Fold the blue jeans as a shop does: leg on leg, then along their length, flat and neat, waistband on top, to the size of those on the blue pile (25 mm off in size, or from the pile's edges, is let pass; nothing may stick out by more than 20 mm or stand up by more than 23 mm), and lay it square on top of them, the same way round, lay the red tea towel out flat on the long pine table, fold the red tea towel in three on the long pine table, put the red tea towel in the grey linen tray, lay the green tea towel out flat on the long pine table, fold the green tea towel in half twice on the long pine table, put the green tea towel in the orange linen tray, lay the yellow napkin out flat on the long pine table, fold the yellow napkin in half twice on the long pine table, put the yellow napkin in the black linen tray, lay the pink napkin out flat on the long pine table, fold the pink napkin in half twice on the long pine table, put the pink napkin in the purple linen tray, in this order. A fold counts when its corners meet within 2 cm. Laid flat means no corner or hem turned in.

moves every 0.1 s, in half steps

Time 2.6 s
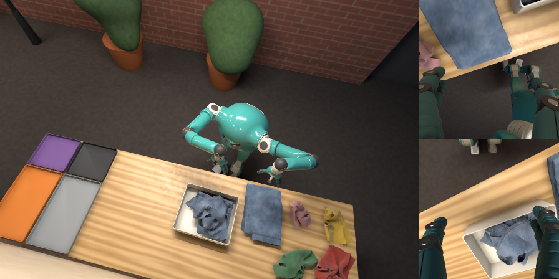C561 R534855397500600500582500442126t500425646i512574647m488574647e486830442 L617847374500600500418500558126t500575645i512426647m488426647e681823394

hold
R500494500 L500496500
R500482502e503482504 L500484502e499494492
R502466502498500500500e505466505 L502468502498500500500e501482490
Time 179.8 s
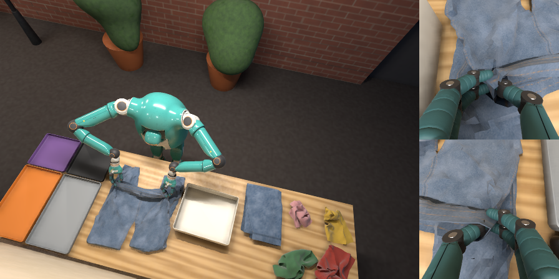C561 R361902380497577437400500505000t500497646i512504647m488504646e301830451 L449902361475578442408500539000t500509645i512498643m488497644e535834396

R505514519 L504512524e500506502
R502506510502500500500 L503506512502500500500
hold
hold
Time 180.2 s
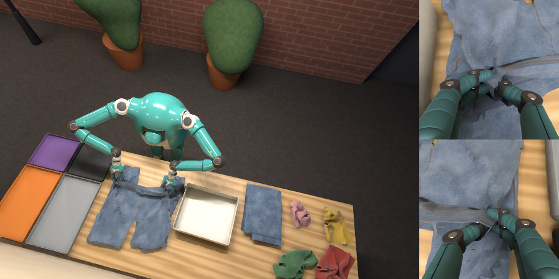C561 R361904383497578438400500505000t500497646i512504647m488504646e301831451 L450904364475579444408499539000t500509645i512498643m488496644e535835396

R500500500
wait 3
R500502500
hold
hold
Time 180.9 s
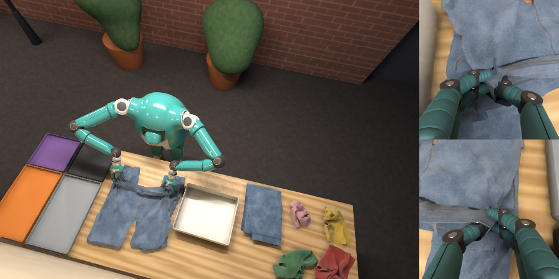C561 R361904383497579438400500505000t500497646i512504647m488504646e301831451 L450904364475579444408499539000t500509645i512498643m488496644e535835396

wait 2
R501502506 L501502506
R500508510 L502506510
R500516516 L503514514
R501520522 L502518518
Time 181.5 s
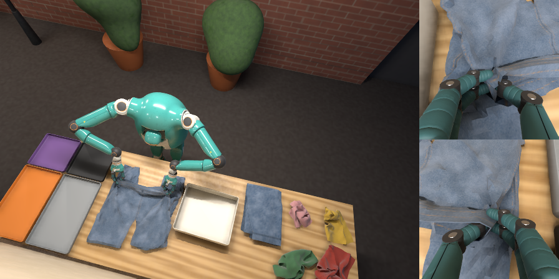C561 R361906385497579438400500505000t500497646i512504647m488504646e301832452 L450906366475579444408499539000t500509645i512498643m488496644e536836397

R504520526 L503520522
R504516526 L505518519
R503512520 L504514516
R501508514502500500500 L502508510
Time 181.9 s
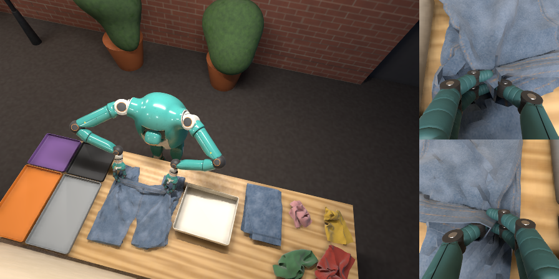C561 R362910390497579438400500505000t500497646i512504647m488504646e301836454 L451909370475579444408499539000t500509645i512498643m488496644e536839398

R502504508 L501504506
hold
hold
hold
L500496502
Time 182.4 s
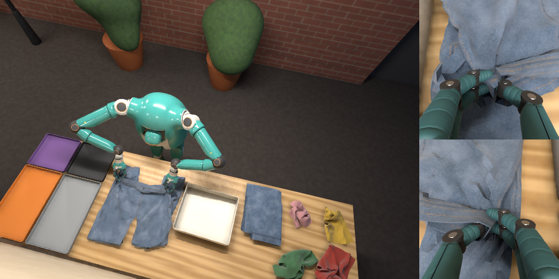C561 R362910391497579439400500505000t500497646i512504647m488504646e301836454 L451910370475579444408499539000t500509645i512498643m488496644e536840398

hold
hold
hold
R500500500 L500504498m500514493
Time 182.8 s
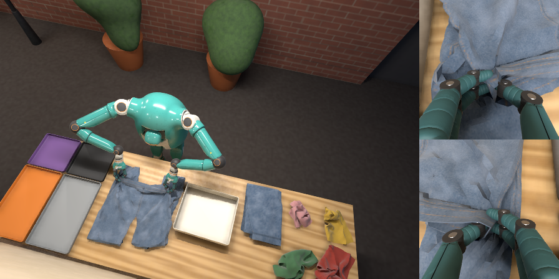C561 R362910391497579439400500505000t500497646i512504647m488504646e301836454 L451910371475579444408499539000t500509645i512498643m488496644e536840398

Rt500520487i500485491m500486492 Lt500481489i500507497m500508496
Rt500498496i500504497m500505498 Lt500500497i500490502m500492501
Rt500477499i500518499m500520500 Lt500518500i500477503m500477502
Rt500477500i500526500m500522501 Lt500523500i500472503m500476502
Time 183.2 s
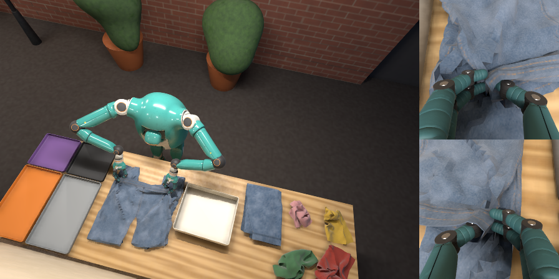C561 R362911391497579439400500505011t500486645i512513646m488514646e301836454 L451910370475579444408499539016t500517644i512485645m488484646e536840398

Rt500472501i500526501m500524501 Lt500523502i500478502m500478502
Rt500486500i500514500m500513500 L500498500t500511501i500489501m500489501
Rt500494500i500505500m500506500 Lt500503500i500496500
hold
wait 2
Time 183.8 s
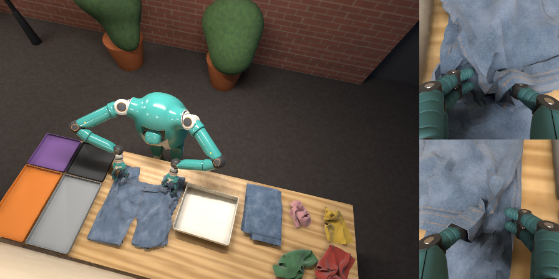C561 R362910391497579439400500505046t500468645i512531647m488531646e301836454 L451910370475579444408499539046t500532645i512469647m488469647e536840398

hold
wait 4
R499492504 L509492504
R496482511502500500500 L518482508501500498500
R493470520504500499500 L528470512503500497500
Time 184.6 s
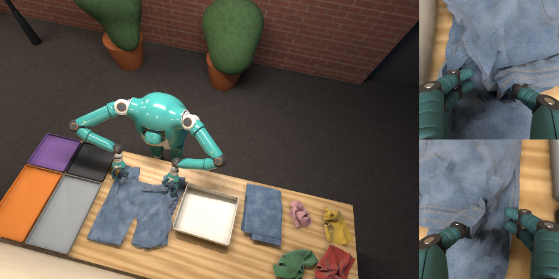C561 R362908392497580440400500505046t500468645i512531647m488531646e300834455 L454907372476579444408500539047t500532645i512469647m488469647e538838399

R488460526504500501500 L530460513505500497500
R482448521504498501500 L522450513507500496500
R478444511504496499500 L508442508508498498500
R480444503502494500500 L487440499508496498500
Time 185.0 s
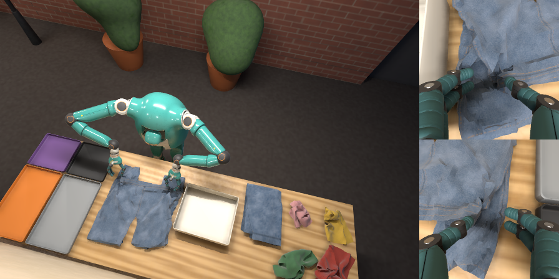C561 R358897396498581442400500503046t500468645i512531647m488531646e297825461 L457896374478583448408499538047t500532645i512469647m488469647e542829401

R481448498500492500500 L470442493507496496500e466462469
R481452490498490500500 L450442489507494496500e445468458
R480454484496488499500 L438442488507494496500
R483454479496488499500 L428446490507494496500
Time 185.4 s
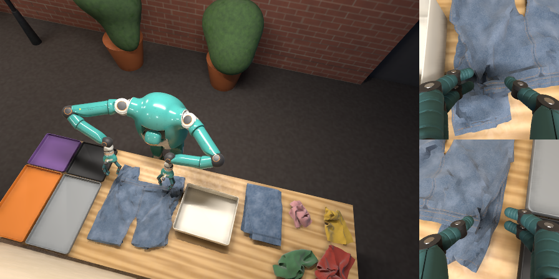C561 R354886394503580440400500495046t500468645i512531647m488531646e295815469 L446883372482586452406500535047t500532645i512469647m488469647e532822393

R485458479498490500500 L424456493508494498500
R488454476498490500500 L425462495508494498500
R492452473496488499500 L427470497507496496500
R494454473493486498500 L432480500507494496500
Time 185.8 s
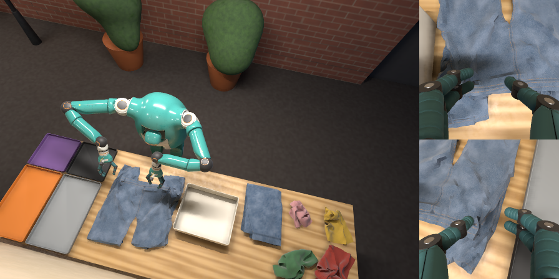C561 R352876388509578438401500487046t500468645i512531647m488531646e295809473 L430876371486589456405500531047t500532645i512469647m488469647e514819385

R492458475491486498500 L435488503508492498500
R492458475489486498500e500476518 L431490504508492498500
R490456476489486498500 L429490505508494498500e421492488
R490460476491486498500 L436494507508494498500e429492494
